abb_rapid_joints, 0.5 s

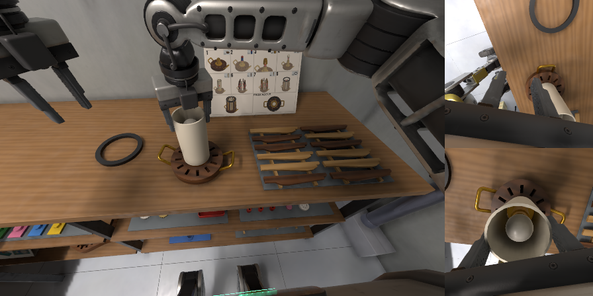R joints 104 7 -92 87 -83 87 -119, 438 50 185, 13 4 -99, 32 -95 0, 82. L joints 115 58 -87 109 -69 108 -66, 381 251 272, 0 0 -100, 86 -51 0, 40. Torso joints 417. Base. Head -5 48. Camera 119 -7 428, 67 -6 -74, -9 -100 0
T_ROB_R: MoveAbsJ [104.5,7.0,-92.2,86.6,-82.6,86.7,-118.9], vmax, fine, tool0;
T_ROB_R: g_MoveTo 82.3;
T_ROB_L: MoveAbsJ [114.9,57.5,-87.1,108.8,-69.0,108.0,-66.0], vmax, fine, tool0;
T_ROB_L: g_MoveTo 40.1;
Set_torso [416.8];
Set_base [0.0,0.0,0.0];
Set_head [-5.1,47.9];

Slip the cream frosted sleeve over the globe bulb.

T_ROB_R: MoveAbsJ [103.6,7.3,-92.9,87.3,-83.5,85.8,-118.5], vmax, fine, tool0;
T_ROB_R: g_MoveTo 74.5;
Set_base [0.1,0.0,0.0];
